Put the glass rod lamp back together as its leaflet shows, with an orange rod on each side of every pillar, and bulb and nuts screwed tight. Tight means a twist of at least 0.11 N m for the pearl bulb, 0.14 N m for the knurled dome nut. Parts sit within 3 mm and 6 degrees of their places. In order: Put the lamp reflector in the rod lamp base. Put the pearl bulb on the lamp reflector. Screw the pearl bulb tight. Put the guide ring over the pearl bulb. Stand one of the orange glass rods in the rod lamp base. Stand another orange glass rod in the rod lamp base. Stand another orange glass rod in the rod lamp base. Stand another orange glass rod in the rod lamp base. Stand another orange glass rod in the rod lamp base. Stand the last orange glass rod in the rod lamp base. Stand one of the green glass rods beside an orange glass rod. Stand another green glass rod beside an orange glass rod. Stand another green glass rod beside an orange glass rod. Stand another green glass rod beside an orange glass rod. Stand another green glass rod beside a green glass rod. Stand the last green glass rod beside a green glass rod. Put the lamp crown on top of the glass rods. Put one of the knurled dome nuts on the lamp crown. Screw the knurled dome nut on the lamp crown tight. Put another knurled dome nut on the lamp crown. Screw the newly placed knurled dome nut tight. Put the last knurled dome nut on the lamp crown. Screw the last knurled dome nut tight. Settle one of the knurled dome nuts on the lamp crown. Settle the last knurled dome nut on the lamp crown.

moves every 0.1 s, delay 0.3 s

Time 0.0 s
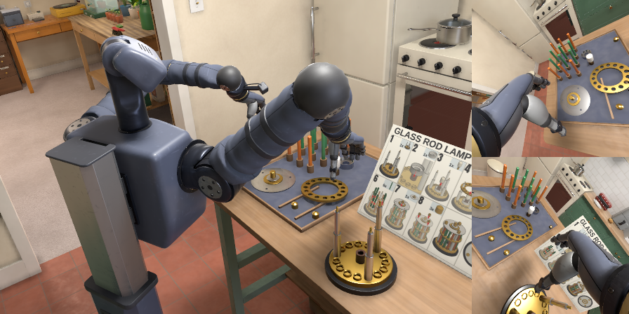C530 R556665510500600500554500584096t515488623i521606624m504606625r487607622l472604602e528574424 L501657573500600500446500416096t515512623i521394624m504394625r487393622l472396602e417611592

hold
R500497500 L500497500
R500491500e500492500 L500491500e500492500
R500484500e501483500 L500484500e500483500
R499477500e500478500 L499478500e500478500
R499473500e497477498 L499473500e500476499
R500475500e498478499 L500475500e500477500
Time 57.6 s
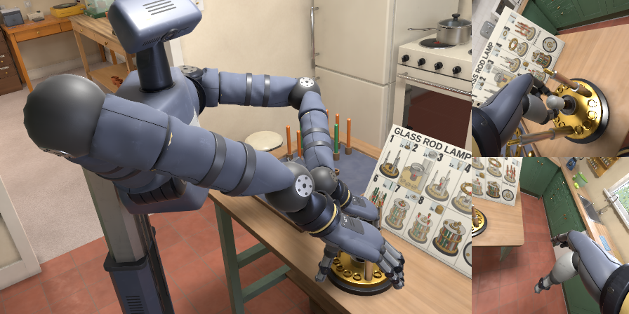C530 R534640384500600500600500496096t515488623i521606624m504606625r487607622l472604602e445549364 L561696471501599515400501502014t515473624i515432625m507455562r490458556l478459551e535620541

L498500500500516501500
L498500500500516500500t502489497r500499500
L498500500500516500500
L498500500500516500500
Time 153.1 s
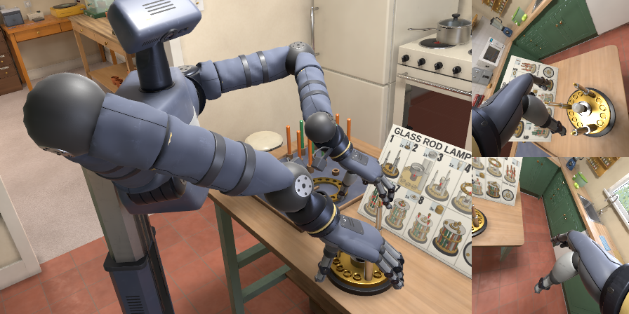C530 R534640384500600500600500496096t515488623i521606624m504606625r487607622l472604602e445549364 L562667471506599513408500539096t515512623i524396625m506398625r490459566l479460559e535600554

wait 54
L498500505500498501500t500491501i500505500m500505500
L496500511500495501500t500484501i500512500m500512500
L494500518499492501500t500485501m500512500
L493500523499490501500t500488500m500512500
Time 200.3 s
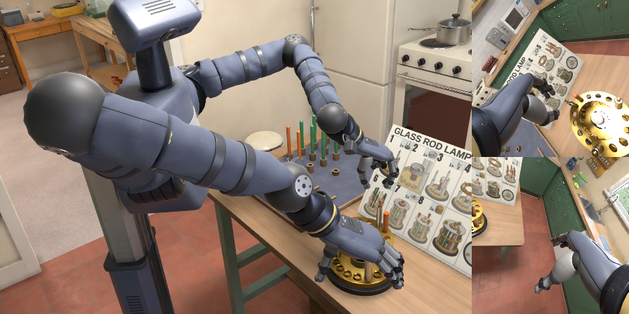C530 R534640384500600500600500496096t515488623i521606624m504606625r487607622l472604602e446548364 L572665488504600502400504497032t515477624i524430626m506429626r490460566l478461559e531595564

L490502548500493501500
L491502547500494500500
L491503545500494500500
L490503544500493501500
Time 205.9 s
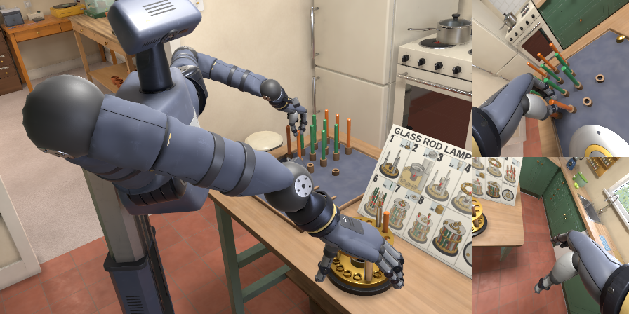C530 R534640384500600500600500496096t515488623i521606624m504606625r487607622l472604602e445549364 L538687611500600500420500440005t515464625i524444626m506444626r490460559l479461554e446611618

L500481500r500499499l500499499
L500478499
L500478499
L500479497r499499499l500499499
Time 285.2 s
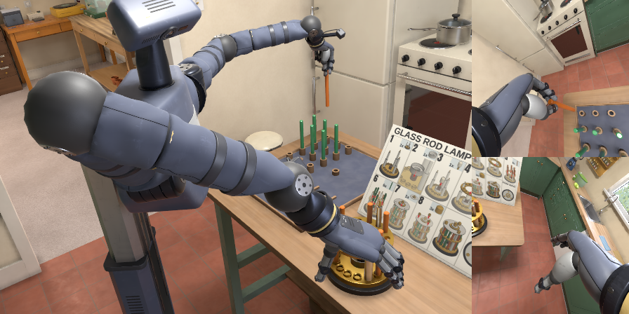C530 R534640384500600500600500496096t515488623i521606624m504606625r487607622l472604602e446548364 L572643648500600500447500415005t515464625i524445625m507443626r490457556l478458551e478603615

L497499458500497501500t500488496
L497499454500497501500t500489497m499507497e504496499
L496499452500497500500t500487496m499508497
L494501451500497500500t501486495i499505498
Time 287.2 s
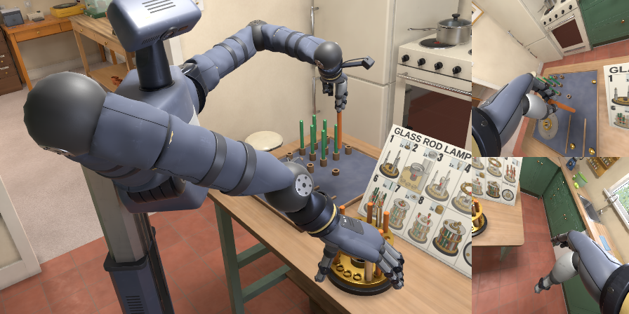C530 R534640384500600500600500496096t515488623i521606624m504606625r487607622l472604602e446548364 L564641550501600502466502406004t515464625i524445626m506444626r490457556l478458551e513587591

L493499453500498500500e514467451
L494500453500497500500e511470449
L494499453500497500500
L494498453500497500500e508487452
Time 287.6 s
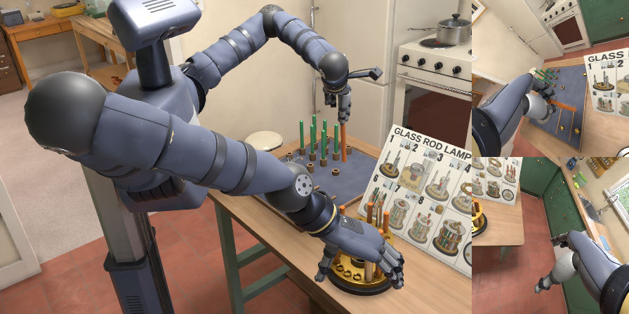C530 R534640384500600500600500496096t515488623i521606624m504606625r487607622l472604602e446548364 L562641530500600502469502405005t515464625i524445625m506444626r490457556l478458551e521572572

L494499453499497501500e505487450
L494500452499497500500
L493501451500497500500
L494501452500498500500
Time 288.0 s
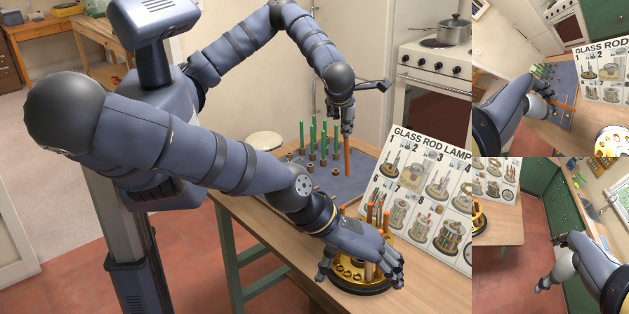C530 R534640384500600500600500496096t515488623i521606624m504606625r487607622l472604602e446548364 L560641511500600503474503404005t515464625i524445625m506444626r490457556l478458551e525567555

L494500453500498500500
L494498453500497500500e504518460
L495498455500497500500e507530465
L497500458500498500500e505533467
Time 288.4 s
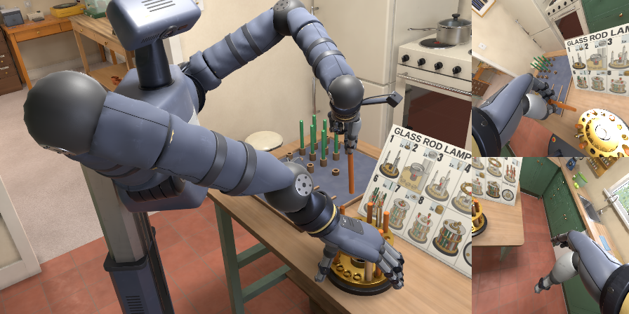C530 R534640384500600500600500496096t515488623i521606624m504606625r487607622l472604602e446548364 L558641490500600503478503402004t515464625i524445625m506444626r490457556l478458551e528567535

L498501463500498500500
L498501467499498499500
L497505472499498499500
L496512478
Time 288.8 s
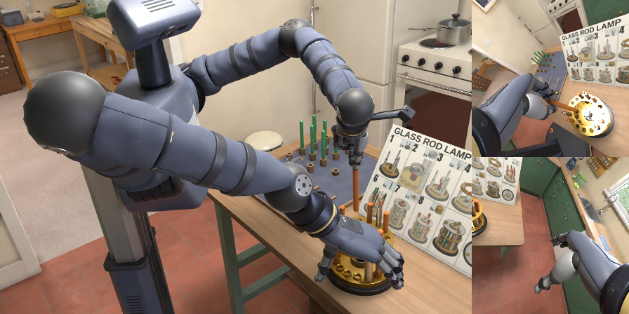C530 R534640384500600500600500496096t515488623i521606624m504606625r487607622l472604602e446548364 L556641468499600503482503402004t515464625i524445625m506444626r490457556l478458551e530580514

L498520486500499500500
L500525494e502521493
L501526499e505524499
L502524501
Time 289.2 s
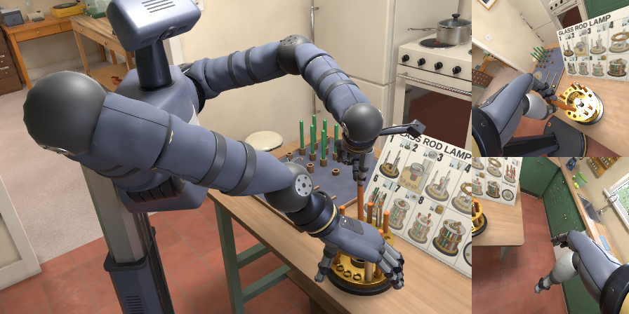C530 R534640384500600500600500496096t515488623i521606624m504606625r487607622l472604602e446548364 L555643458500600503485503401004t515464625i524445625m506444626r490457556l478458551e527583505

L501519501e504517501
L498513499
L498507499
hold
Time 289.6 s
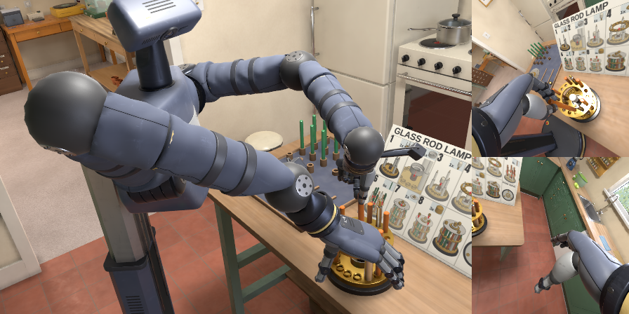C530 R534640384500600500600500496096t515488623i521606624m504606625r487607622l472604602e446548364 L556654456500600503486503401004t515464625i524445625m506444626r490457556l478458551e529592503

hold
hold
hold
hold
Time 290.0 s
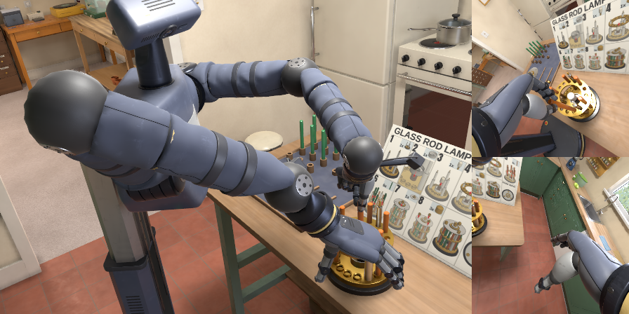C530 R534640384500600500600500496096t515488623i521606624m504606625r487607622l472604602e446548363 L555658456500600503485503401004t515464625i524445625m506444626r490457556l478458551e529595503

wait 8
Lt502486495i499506498m499509495
hold
hold
L499500501500500501500
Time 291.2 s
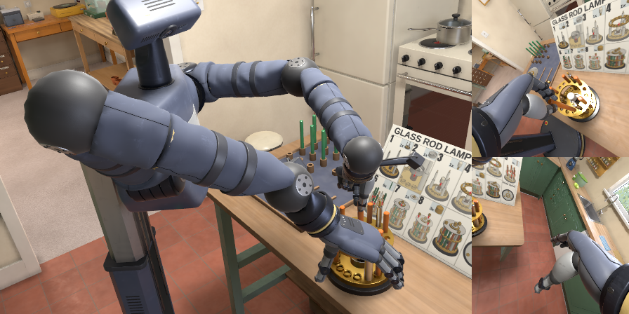C530 R534640384500600500600500496096t515488623i521606624m504606625r487607622l472604602e446547364 L555658456500600503485503401004t515464625i524445625m506444626r490457556l478458551e529595503

L499501501
L499501501500500502500t499491497i499505498m500506497
L499501501500501502500
L499500500500501502500
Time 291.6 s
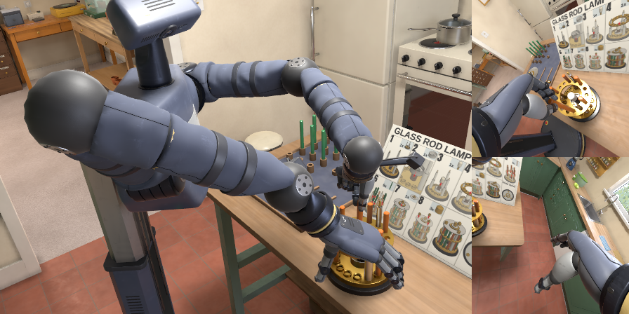C530 R534640384500600500600500496096t515488623i521606624m504606625r487607622l472604602e446547364 L555658456499600503485503401004t516463624i524444625m506445626r490457556l478458551e529595503

L499501500501500502500
hold
L500500500500500500500
hold
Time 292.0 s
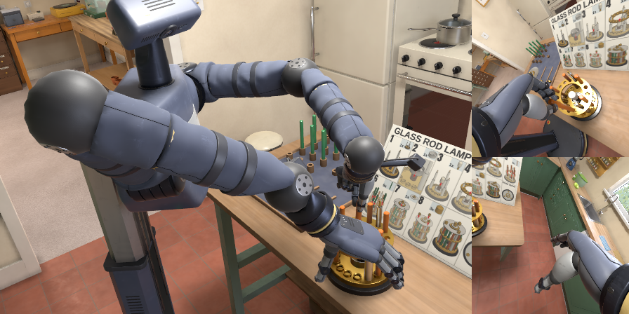C530 R534640384500600500600500496096t515488623i521606624m504606625r487607622l472604602e446547364 L554658456496600503485502401004t516464624i524445625m506445626r490457556l478458551e529596503

hold
hold
hold
hold
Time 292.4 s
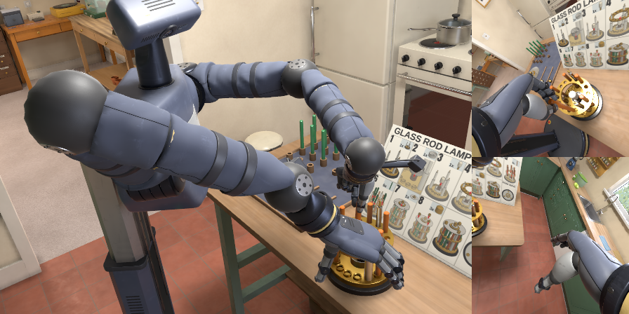C530 R534640384500600500600500496096t515488623i521606624m504606625r487607622l472604602e446547364 L554659456496600503485503401004t516464624i524445625m506445626r490457556l478458551e529596503

hold
hold
hold
Lt498490497
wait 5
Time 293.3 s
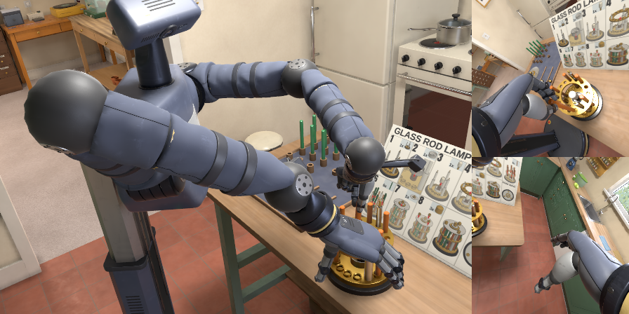C530 R534640384500600500600500496096t515488623i521606624m504606625r487607622l472604602e446547364 L554659456496600503485503401004t515464625i524445625m506444626r490457556l478458551e529596503

L500500500500500499500t499489496
hold
L499500500499500499500t499488496i498505498
L499501500499500498500m500507497
Lt500488497
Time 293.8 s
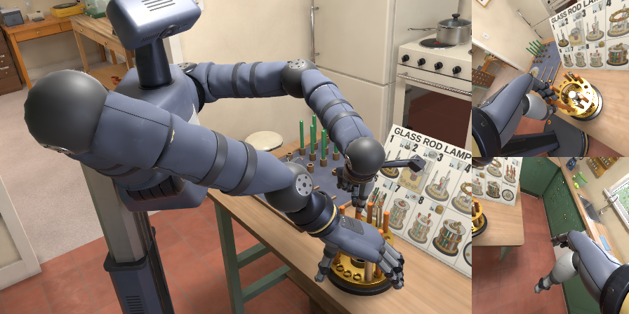C530 R534640384500600500600500496096t515488623i521606624m504606625r487607622l472604602e446547364 L554659456496600503485503401004t515464624i524445625m506444626r490457556l478458551e529596503

L500500499
Li499506498
Lt500488496
hold
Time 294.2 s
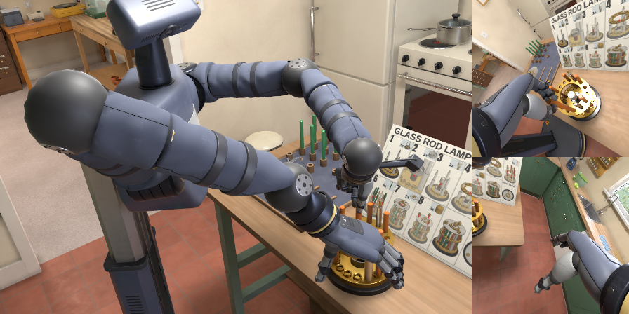C530 R534640384500600500600500496096t515488623i521606624m504606625r487607622l472604602e446547364 L554659456498600503485502401004t515464625i524445625m506444626r490457556l478458551e529596503

hold
hold
hold
L500499501
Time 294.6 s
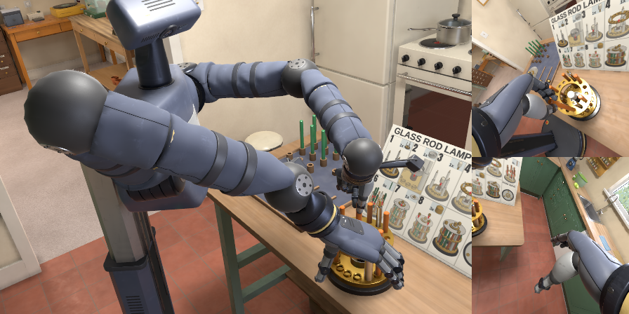C530 R534640384500600500600500496096t515488623i521606624m504606625r487607622l472604602e446547364 L554659455498600503485502401004t515464625i524445625m506444626r490457556l478458551e529596503

L501500501499500501500
L501501501
L501504500
L501505500
L500504500e501507500
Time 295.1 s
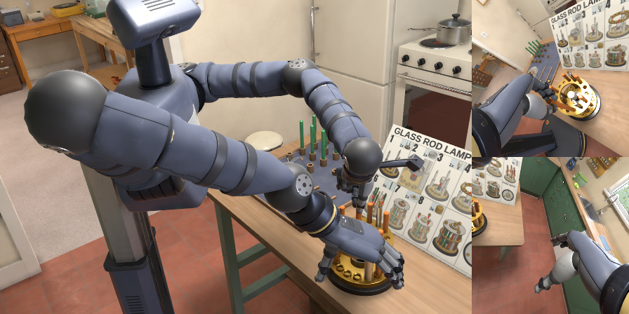C530 R534640384500600500600500496096t515488623i521606624m504606625r487607622l472604602e446547364 L555659456498600502485502401004t515464625i524445625m506444626r490457556l478458551e529596503

L499503500
L499504500
L500504501e501507501
L500504501
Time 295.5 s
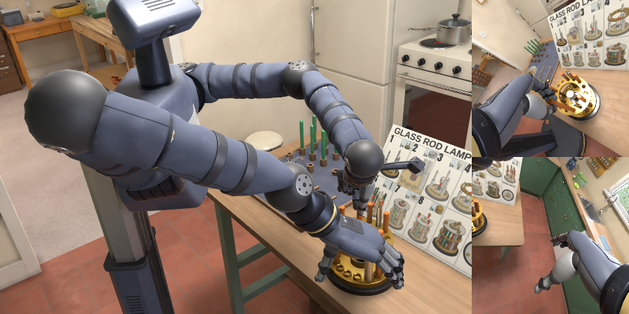C530 R534640384500600500600500496096t515488623i521606624m504606625r487607622l472604602e446547363 L555661455497600502485501401004t515464625i524445625m506444626r490457556l478458551e530598503

hold
hold
hold
hold
